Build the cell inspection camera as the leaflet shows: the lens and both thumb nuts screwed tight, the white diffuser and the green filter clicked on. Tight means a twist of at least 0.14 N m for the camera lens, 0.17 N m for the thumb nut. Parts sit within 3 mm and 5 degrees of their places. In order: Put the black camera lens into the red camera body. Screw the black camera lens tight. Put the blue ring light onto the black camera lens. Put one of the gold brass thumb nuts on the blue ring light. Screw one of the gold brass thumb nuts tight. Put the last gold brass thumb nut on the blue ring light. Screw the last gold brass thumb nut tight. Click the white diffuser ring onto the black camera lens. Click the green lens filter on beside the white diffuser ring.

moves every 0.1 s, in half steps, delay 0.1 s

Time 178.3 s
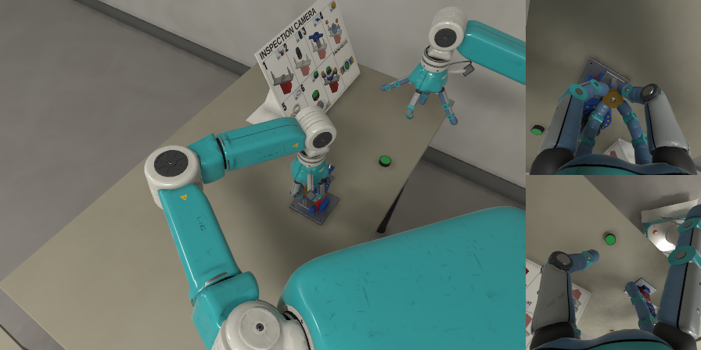C551 R595664437500600500436500423051t500468623i593500611m500532623r405500610e656627401 L526691392500600500424500435018t500516623i517500623m500484623r485500623e461637360

L501496499500506500500
L501496499500506500500
L501496499501506501500
L501496499501508501500
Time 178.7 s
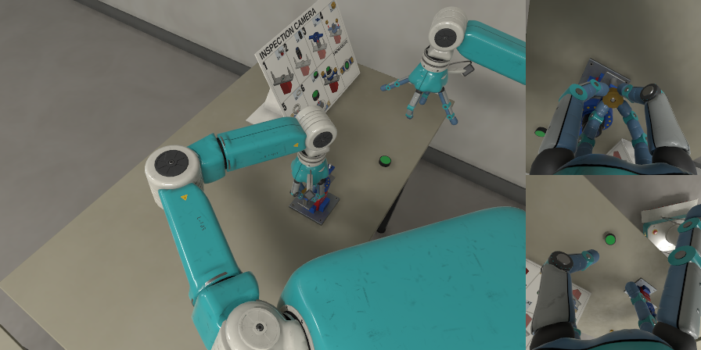C551 R595664437500600500436500423051t500468623i593500611m500532623r405500610e656627401 L526691392500600500422500438018t500516623i517500623m500484623r485500623e461637360

L501496499500508500500
L501496499500506500500
L501496499500506500500
L501496499500506500500
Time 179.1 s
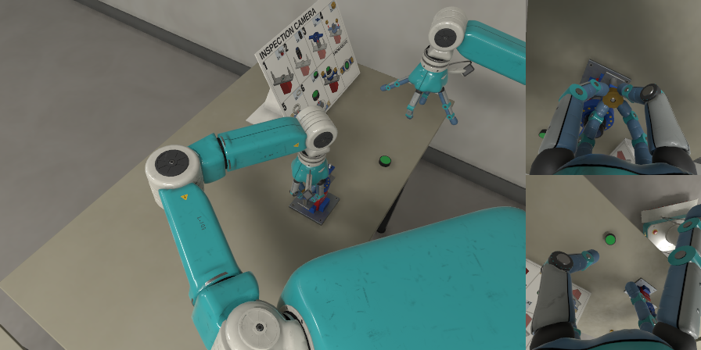C551 R595664437500600500436500423051t500468623i593500611m500532623r405500610e656627401 L526691392500600500419500441018t500516623i517500623m500484623r485500623e462637360

hold
L500496500501504499500
hold
hold
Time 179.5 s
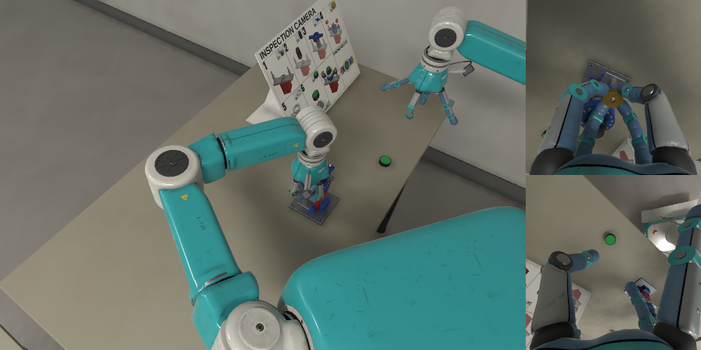C551 R595664437500600500436500423051t500468623i593500611m500532623r405500610e656627401 L526691392501600500418500443018t500516623i517500623m500484623r485500623e461637360

L501498499500502500500i474501484m501526483
L501496499500504500500m501526484r524501485
Li474501484m501526484
Li474501484m501526484r524501484
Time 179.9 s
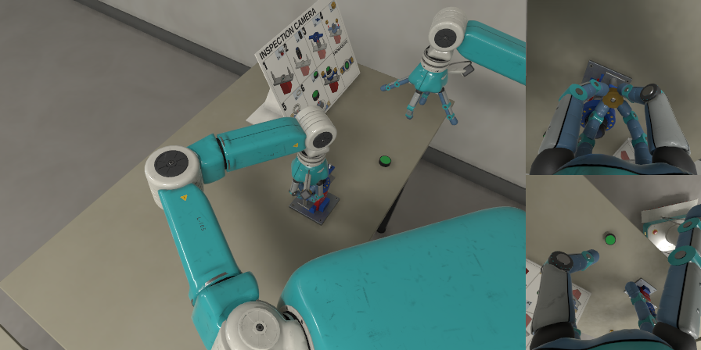C551 R595665437500600500436500423051t500468623i593500611m500532623r405500610e656627401 L526691392501600500417500444018t500516623i517500623m500484623r485500623e461637360

L501496499501504501500i474501484m501526484r524501484
Li474501484m501526484r524501484
Li474501484m501526484r524501485
L499496499500502500500i474501484m501526484r524501485
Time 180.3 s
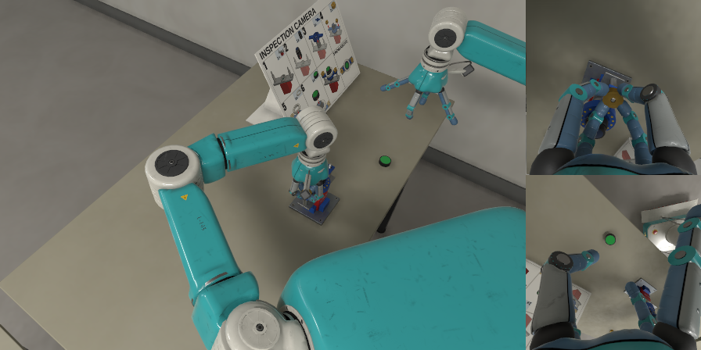C551 R595665437500600500436500423051t500468623i593500611m500532623r405500610e656627401 L526691392500600500416500445018t500516623i517500623m500484623r485500622e462637360

Li474501484m501526484r524501485
Li474501484m501526484r524501485
L501496499i474501484m501526484r524501485
Li474501484m502526484r524501485
Li474501484m502526484r524501485
Li474501484m502526484r524501485
Li474501484m502526484r524501485
Li474501484m502526484r524501485
Li474501484m502526484r524501485
Li474501484m502526484r524501485
Li474501484m502526484r524501485
Li474501484m502526484r524501485
Lt500490495i486501493m501514493r513501493
Lt500499500i499500500m500501500r501500500
Lt500502500i501500500m500499500r499500500
Lt500503500i502500500m500497500r498500500
L500496500t500503499i503500499m500497499r497500499
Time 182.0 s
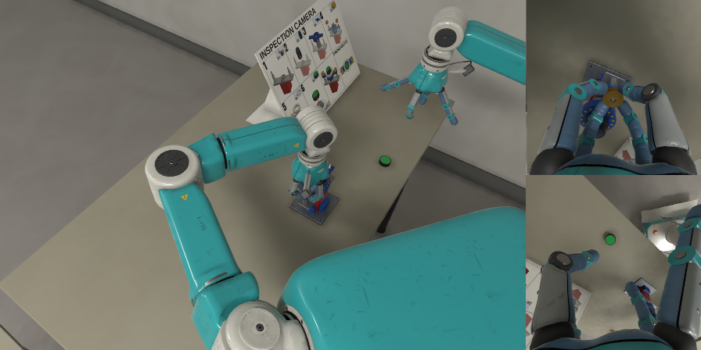C551 R595664437500600500436500423051t500468623i593500611m500532623r405500610e656627401 L526691392500600500416500445023t500519624i519500624m500482624r483500623e462637360

Lt500504499i504500499m500496499r496500499
Lt500503499m500497500r496500500
Lt500501500i502500500
L500494497500488500500i500500501
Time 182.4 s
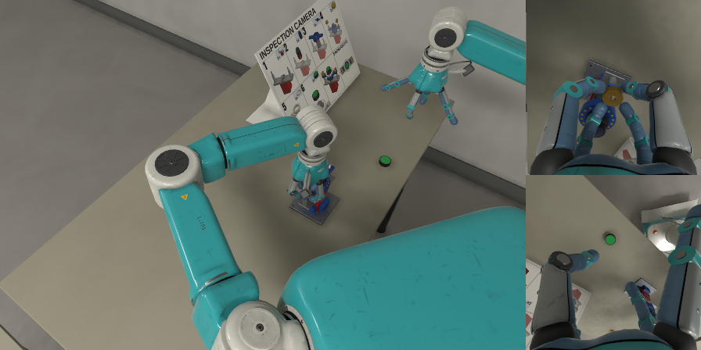C551 R595664437500600500436500423051t500468623i593500611m500532623r405500610e656627401 L526691392500600500416500446030t500522623i522500623m500479623r479500622e462636360

L500488497500468500500i499500500m500499500
L500486497500442500500i499500500
L500490497500416500500
L500496497500400500500
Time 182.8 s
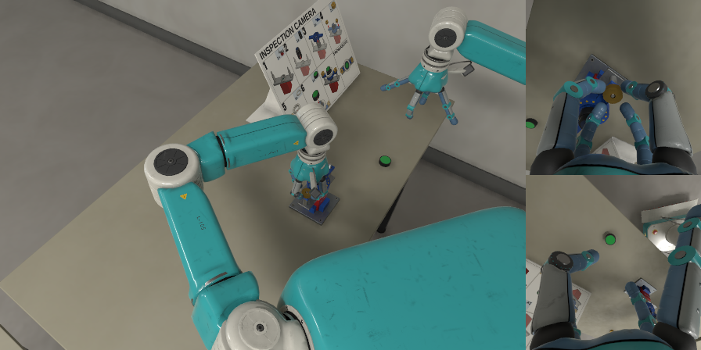C551 R595664437500600500436500423051t500468623i593500611m500532623r405500610e656627401 L526689392500600500445500417030t500522623i522500623m500478623r479500623e461635360

L501498499500396500500
L501498499500396500500
L500498497500394500500
L500502497500406500500
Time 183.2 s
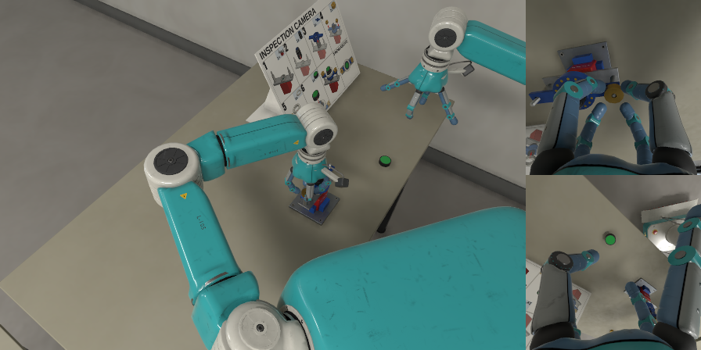C551 R595665437500600500436500423051t500468623i593500611m500532623r405500610e656627401 L526689392500600500519500402030t500522623i522500623m500478623r479500623e461635360

L501506499500426500500
L501508499500454500500
L501504499500480500500
hold
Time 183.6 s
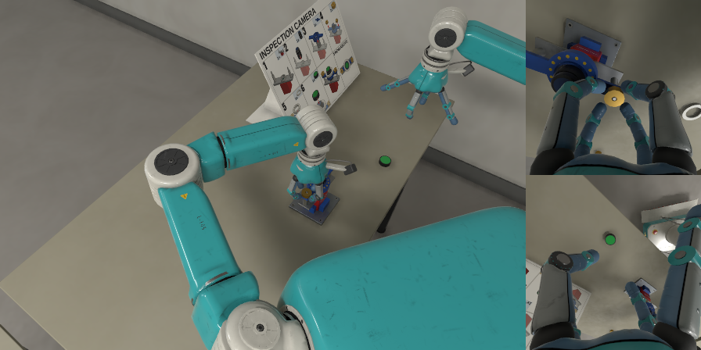C551 R595665437500600500436500423051t500468623i593500611m500532623r405500610e656627401 L526691392500600500554500416030t500522623i522500623m500478623r479500623e461636360

hold
L500496497500500500500t500495500i496500500m500504500r503500501
Li495500500m500505500r504500501
Lt500494500i495500500
Lt500499500i495500500m500505500r506500500
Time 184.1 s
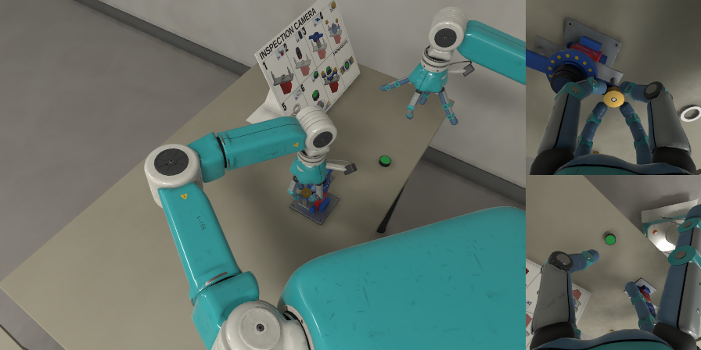C551 R595664437500600500436500423051t500468623i593500611m500532623r405500610e656627401 L526691392500600500554500416024t500518624i519500623m500481623r481500624e461636360

Li499500499m500505500r506500499
L500498500500504500500t500497499i498500499m500501500r502500499
L501498499500508500500t500489495i488500494m500510495r511500494
L501496499500510500500t500484492i480500490m500517490r518500489
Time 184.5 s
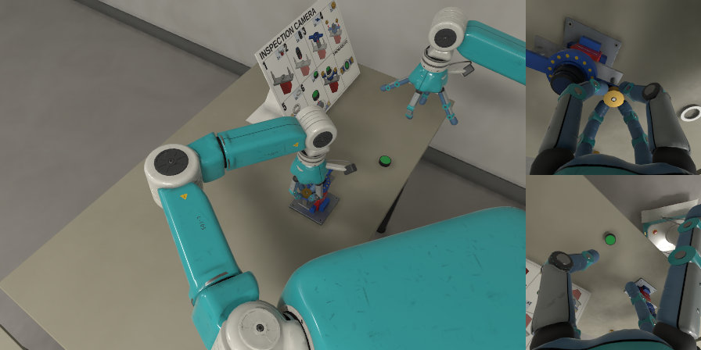C551 R595665437500600500436500423051t500468623i593500611m500532623r405500610e656627401 L526691392500600500552499415021t500518624i518500623m500483624r483500624e461636360

L500496500500512500500m500518490r519500489
L500496500500512500500t500485492i480500489m500519489r520500489
L501496499501510499500t500483491i478500488m500520488r522500488
L501496499503510500500t500482490i476500486m500523486r524500486
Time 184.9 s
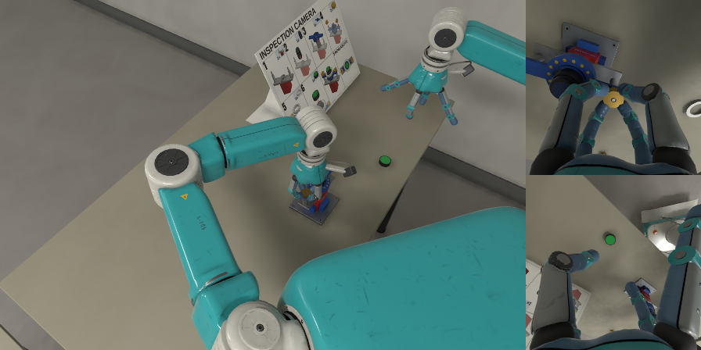C551 R595665437500600500436500423051t500468623i593500611m500532623r405500610e656627401 L526691392500600499546499411019t500517623i516500623m500484623r484500623e461636360

L501496499501512501500t500481489i475500485m500524485r525500485
L501496499500510500500
L501494499500506500500
L500494497500504500500
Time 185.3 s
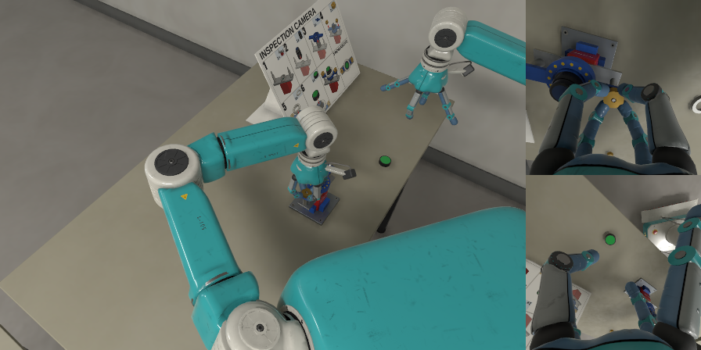C551 R595665437500600500436500423051t500468623i593500611m500532623r405500610e656627401 L526691392500600500540500408018t500516623i516500623m500485623r484500623e461636360

L500496497500504500500
L500496497500506500500
hold
L501494499500504500500
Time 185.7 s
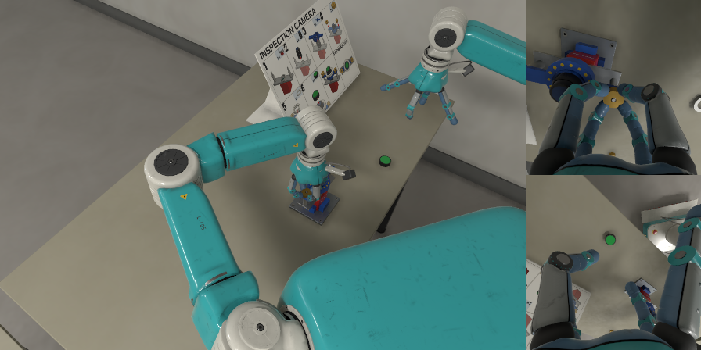C551 R595664437500600500436500423051t500468623i593500611m500532623r405500610e656627401 L526691392500600500537500407018t500516623i516500623m500484623r484500623e461636360

L501494499500506500500
hold
L500496497500504500500
L500496497500506500500
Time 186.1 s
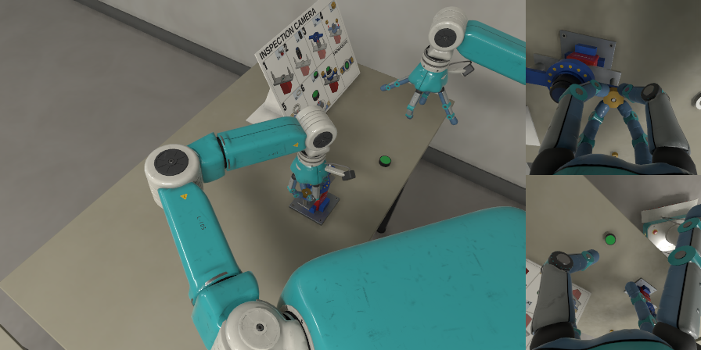C551 R595664437500600500436500423051t500468623i593500611m500532623r405500610e656627401 L526691392500600500535499406018t500516623i516500623m500484623r484500623e461636360

hold
L500496497501504501500
L500496497501506501500
L501496499500506500500
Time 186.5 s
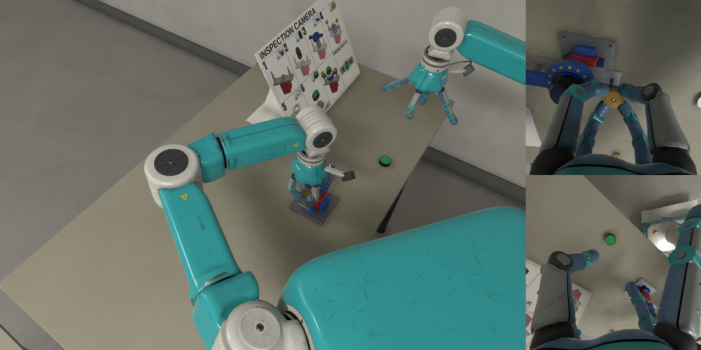C551 R595665437500600500436500423051t500468623i593500611m500532623r405500610e656627401 L526691392500600500533500406018t500516623i516500623m500484623r484500623e461636360

hold
L500496497500504500500
L501498499500500500500
hold
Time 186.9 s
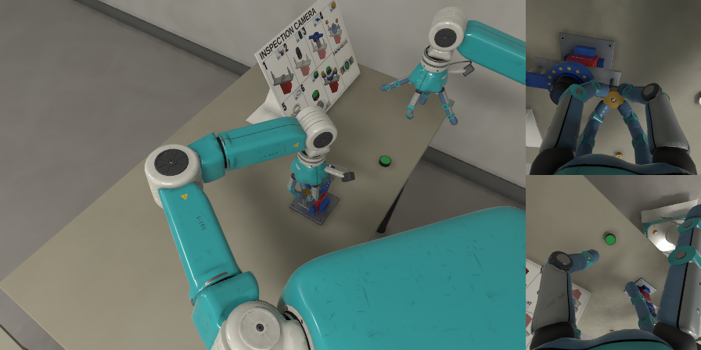C551 R595665437500600500436500423051t500468623i593500611m500532623r405500610e656627401 L526691392500600500531500405018t500516623i516500623m500484623r484500623e461636360

hold
hold
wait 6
L500496497500504500500
L500496497500506500500
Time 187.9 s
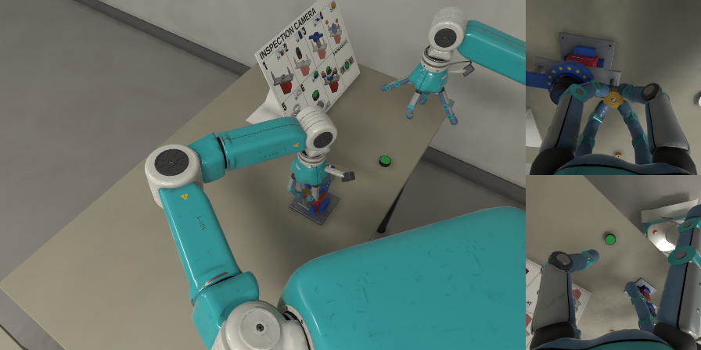C551 R595665437500600500436500423051t500468623i593500611m500532623r405500610e656627401 L526691392500600500531500405018t500516623i516500623m500484623r484500623e461636360

L501498499500508500500
L500496497501508501500
hold
L501496499500504500500
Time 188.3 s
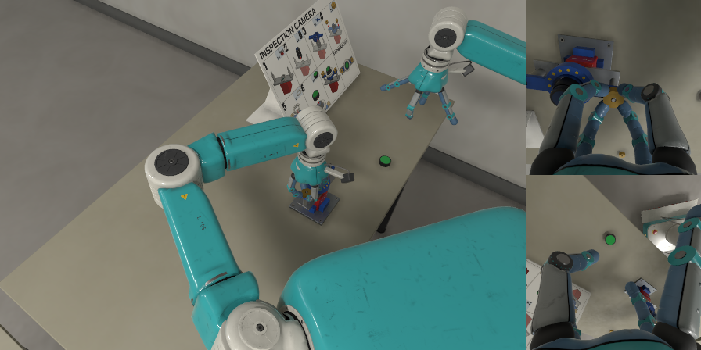C551 R595665437500600500436500423051t500468623i593500611m500532623r405500610e656627401 L526691392500600500528500404018t500516623i516500623m500484623r484500623e461636360

hold
hold
hold
Lt500482490i476501485m500525484r525501485
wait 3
Lt500490496i487501494m500513493r513501494
Lt500499500i499500500m500501500r501500500
Lt500501500i501500500m500499500r499500500
L500498497t500503500i503500500m500498500r498500500
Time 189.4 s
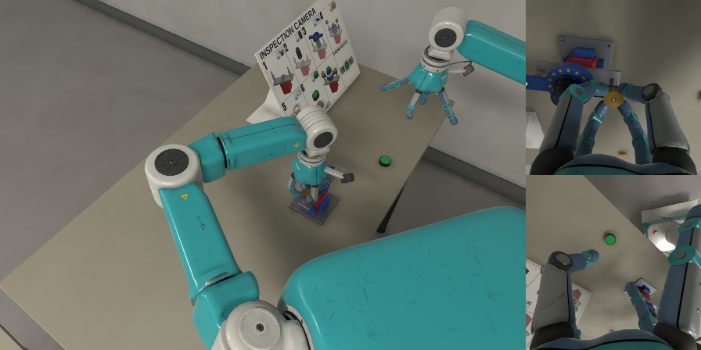C551 R595664437500600500436500423051t500468623i593500611m500532623r405500610e656627401 L526691392500600500527500404022t500518624i517500623m500483623r482500624e461636360

Lt500504499i503500499m500497499r497500499
Lt500507499i507500499m500493499r493500499
Li507500500m500493500
Li505500500r495500500
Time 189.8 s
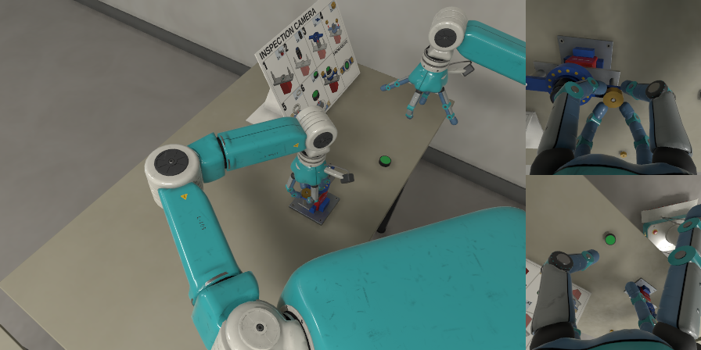C551 R595664437500600500436500423051t500468623i593500611m500532623r405500610e656627401 L526691392500600500526500404033t500524623i523500623m500478622r477500623e461636360

hold
Li501500500
L500492500
L500484500
L501476499
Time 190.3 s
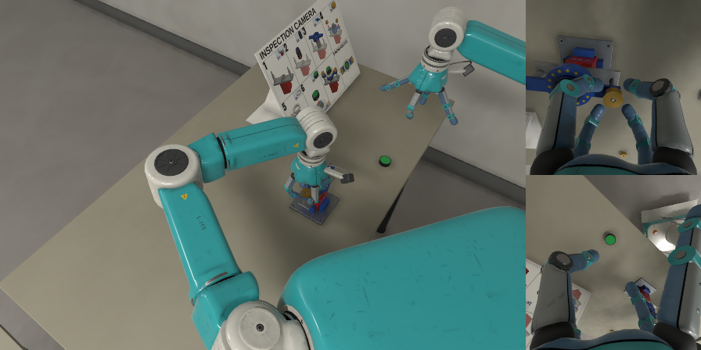C551 R595665437500600500436500423051t500468623i593500611m500532623r405500610e656627401 L526690392500600500526500403037t500525623i525500623m500475623r475500623e461635360

L501470499
L499468499500498500500
L497466500500496500500
L492464503500492500500
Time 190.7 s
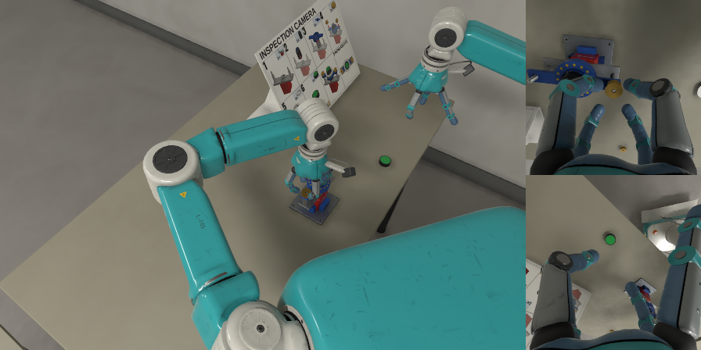C551 R595664437500600500436500423051t500468623i593500611m500532623r405500610e656627401 L526684392500600500527500404037t500525623i525500623m500475623r475500623e461632359

L485464505500486500500
L476468509500480500500
L468476512500478500500
L461484514500478500500
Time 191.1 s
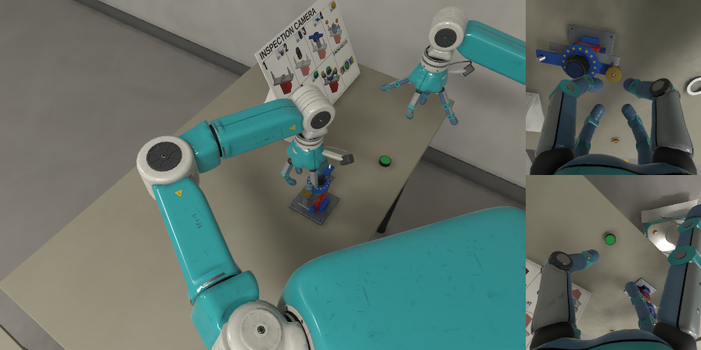C551 R595664437500600500436500423051t500468623i593500611m500532623r405500610e656627401 L522678394500600500538500408037t500525623i525500623m500475623r475500623e459629358

L457490515500476500500
L456492517500476500500
L453496517501476501500
L450498517501474501500
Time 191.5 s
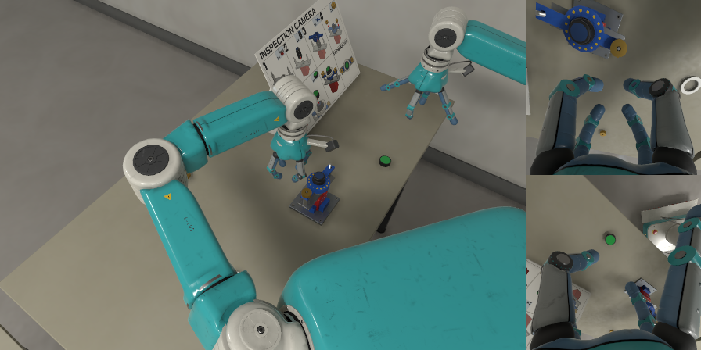C551 R595664437500600500436500423051t500468623i593500611m500532623r405500610e656627401 L513676398501600500554499416037t500525623i525500623m500475623r475500623e454628355

L450498517500474500500
L450500517500474500500
L449504519500474500500
L447504520500474500500
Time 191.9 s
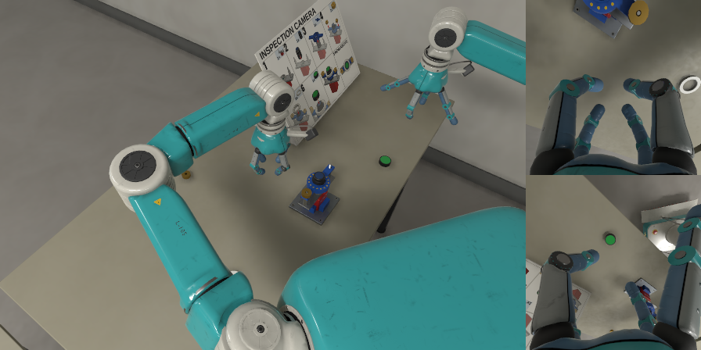C551 R595664437500600500436500423051t500468623i593500611m500532623r405500610e656627401 L502677402500600500569500428037t500525623i525500623m500475623r475500623e449629352

L447502520500472500500
L446502519500472500500
L446502519501472501500
L445504520500472503500
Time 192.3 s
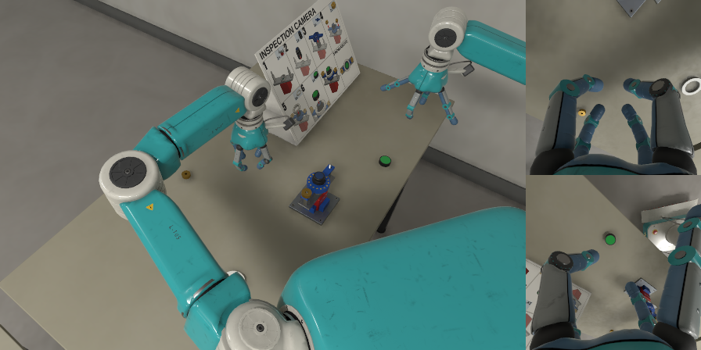C551 R595664437500600500436500423051t500468623i593500611m500532623r405500610e656627401 L490678407501600500582499443037t500525623i525500623m500475623r475500623e446629349

L446506522500472500500
L447508520500472500500
L447508520500470500500
L447508520501470501500
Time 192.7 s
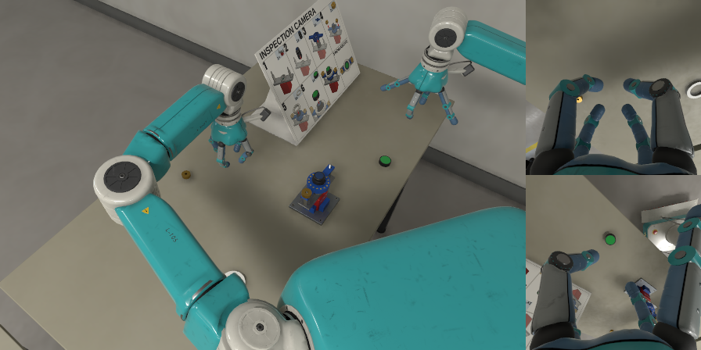C551 R595664437500600500436500423051t500468623i593500611m500532623r405500610e656627401 L478680412500600499593500462037t500525623i525500623m500475623r475500623e444631348

L448510523501472501500
L449510522500472500500
L450510520500472500500
L452510521501472501500
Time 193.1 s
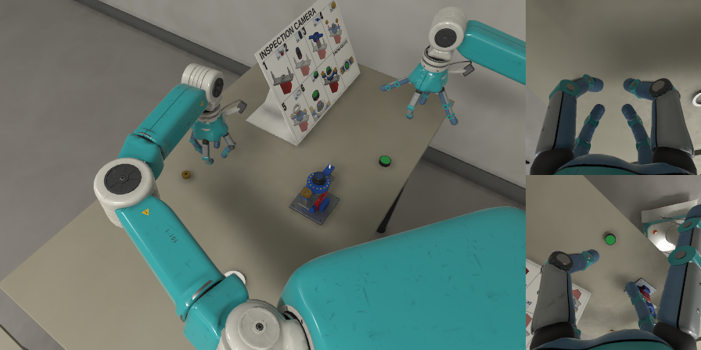C551 R595664437500600500436500423051t500468623i593500611m500532623r405500610e656627401 L467683417501600499599499484037t500525623i525500623m500475623r475500623e445632348

L452512521501472501500
L453514520500472500500
L454516518500472500500
L459518517501472501500
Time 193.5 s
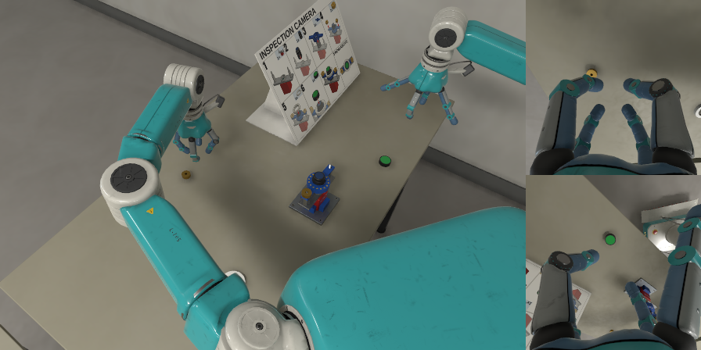C551 R595664437500600500436500423051t500468623i593500611m500532623r405500610e656627401 L456686422500600499600500505037t500525623i525500623m500475623r475500623e447634351

L462522512501474501500
L468526512500474500500
L475530510500474500500
L482534505501474501500
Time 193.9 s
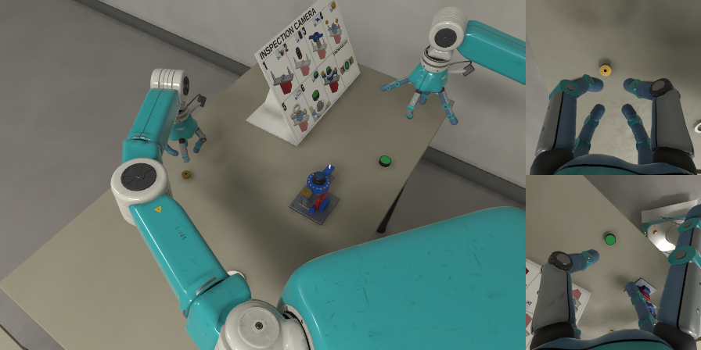C551 R595664437500600500436500423051t500468623i593500611m500532623r405500610e656627401 L449692425501600499597500525037t500525623i525500623m500475623r475500623e450638353

L489536501501474501500
L493536499500476500500
L497534500500476500500
L501530499500478500500
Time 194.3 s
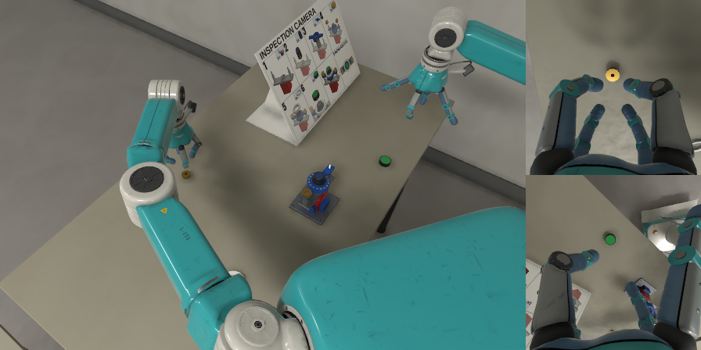C551 R595664437500600500436500423051t500468623i593500611m500532623r405500610e656627401 L446700426500600500591500542037t500525623i525500623m500475623r475500623e452642354

L500526497500478500500
L501522499500478500500
L501520499500478500500
L501516499501484501500
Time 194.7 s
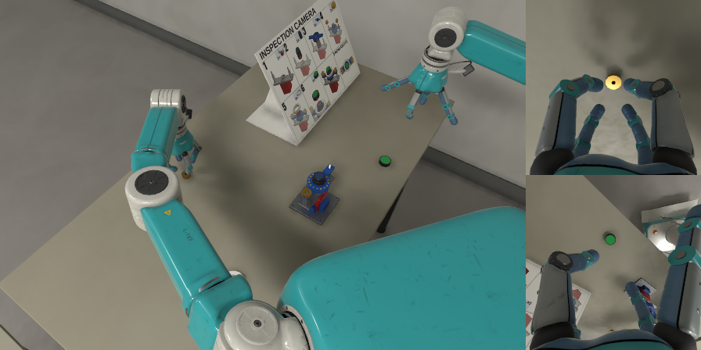C551 R595664437500600500436500423051t500468623i593500611m500532623r405500610e656627401 L446706426500600499582500557037t500525623i525500623m500475623r475500623e452645354

hold
hold
hold
L501504499
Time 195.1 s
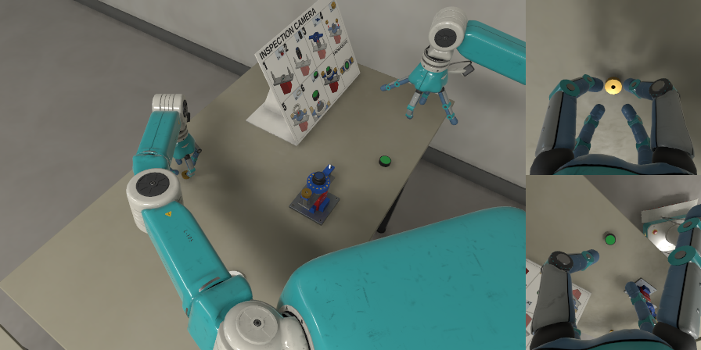C551 R595664437500600500436500423051t500468623i593500611m500532623r405500610e656627401 L446708426500600500579500561037t500525623i525500623m500475623r475500623e452646354

L501514499
L503522497
L501522496
L500520497
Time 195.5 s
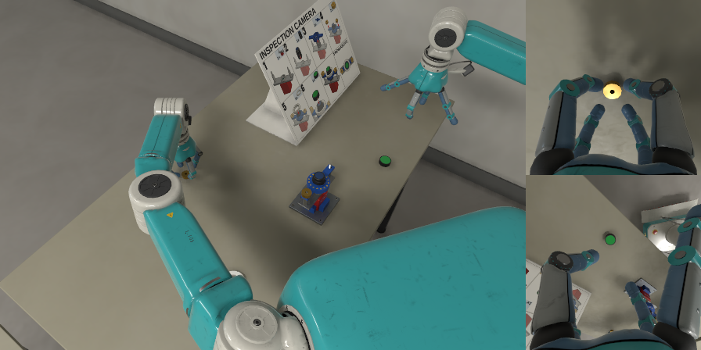C551 R595665437500600500436500423051t500468623i593500611m500532623r405500610e656627401 L447713426500600500579500561037t500525623i525500623m500475623r475500623e453648354

L499514499
L501510499
L501506499
L501502499
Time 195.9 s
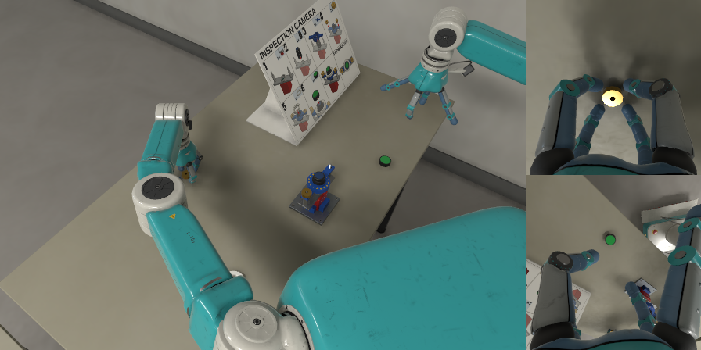C551 R595664437500600500436500423051t500468623i593500611m500532623r405500610e656627401 L447716426500600500579500561037t500525623i525500623m500475623r475500623e454650355

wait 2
Lt500497500i497500500m500504500r503500500
Lt500496500i496500500r504500500
Lt500496500m500504500
Lt500496500i496500500m500505500r504500500
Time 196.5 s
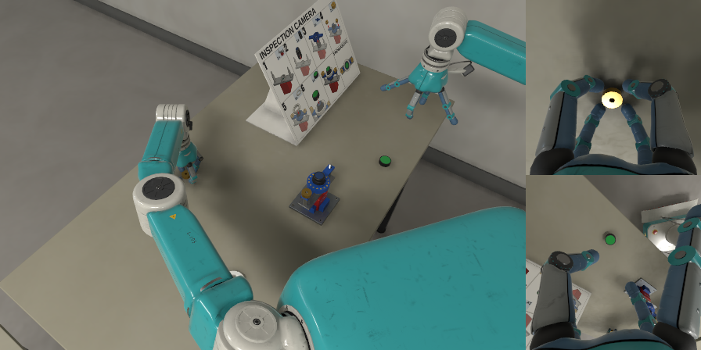C551 R595664437500600500436500423051t500468623i593500611m500532623r405500610e656627401 L447716426500600500579500561031t500523623i523500623m500478623r478500623e454650355

Lt500496500i496500500r504500500
Lt500496500i496500500m500505500r504500500
Lt500496500i496500500m500505500r504500500
Lt500496500i496500500m500505500r504500500
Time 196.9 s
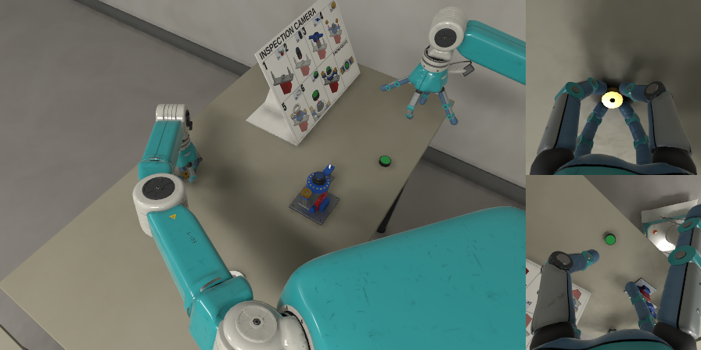C551 R595664437500600500436500423051t500468623i593500611m500532623r405500610e656627401 L447716426500600500579500561023t500518623i519500623m500482623r482500623e454650355

Lt500501500i501500500m500500499r504500500
Lt500499499i498500499m500503498r501500499
Lt500494497i491500496m500510495r507500496
Lt500490495i485500493m500515493r512500493
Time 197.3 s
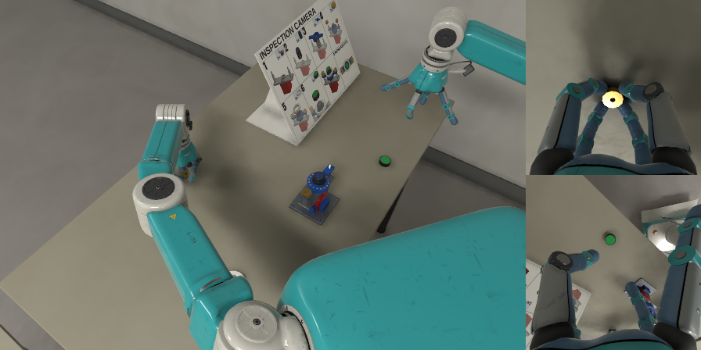C551 R595665437500600500436500423051t500468623i593500611m500532623r405500610e656627401 L447716426500600500579500561021t500518623i518500623m500483623r484500623e454650355

Lt500491497i487500495m500513495r511500495
Lt500492497
L500486497500496500500i489500495
L500476497500490500500
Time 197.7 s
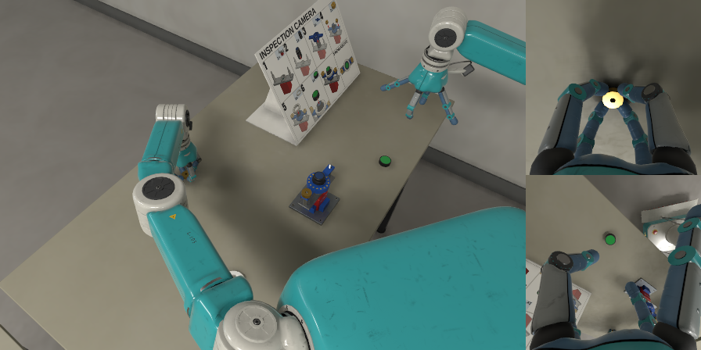C551 R595665437500600500436500423051t500468623i593500611m500532623r405500610e656627401 L447715426500600500578500562020t500517623i517500623m500484623r484500622e453650354

L501466499500486500500t500492496
L503464497500486500500
L503460497500484500500
L503458497500482500500
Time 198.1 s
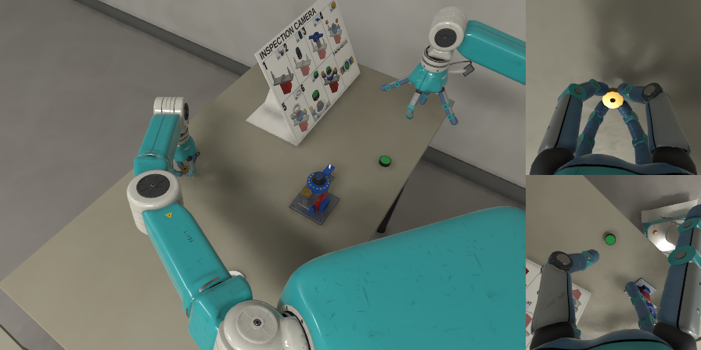C551 R595665437500600500436500423051t500468623i593500611m500532623r405500610e656627401 L447709426500600500571500570019t500516623i517500623m500484623r484500622e451646354

L507454498500482500500
L511454496500480500500
L518452495500478500500
L527452494500478500500
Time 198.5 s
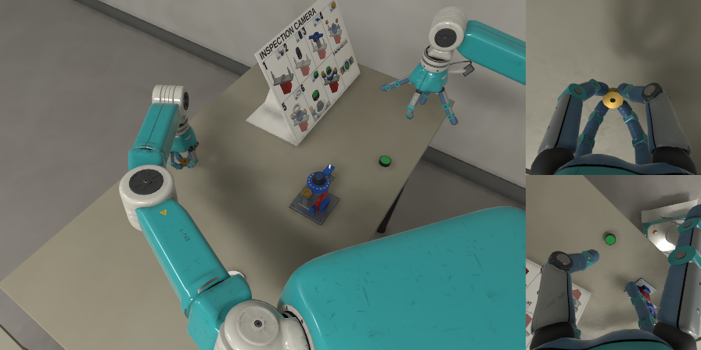C551 R595664437500600500436500423051t500468623i593500611m500532623r405500610e656627401 L449699425500600500560500580019t500516623i517500623m500484623r484500622e450641353

L535456494499476499500
L542460495500474500500
L546464493500474500500
L550468491500474500500
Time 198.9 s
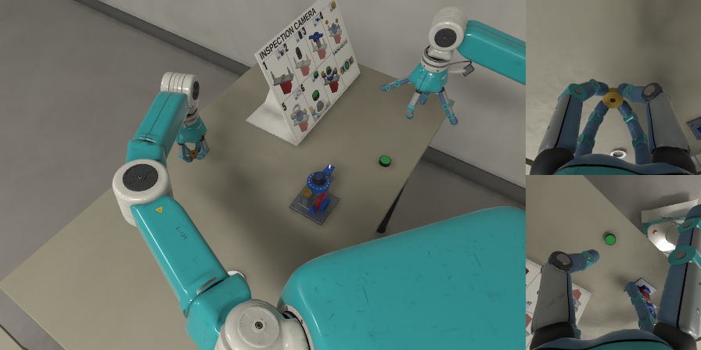C551 R595665437500600500436500423051t500468623i593500611m500532623r405500610e656627401 L458691424500600500544500590019t500516623i517500623m500484623r484500622e449636352

L555472490500472500500
L557476489500472500500
L559476491500472500500
L562474491500470500500
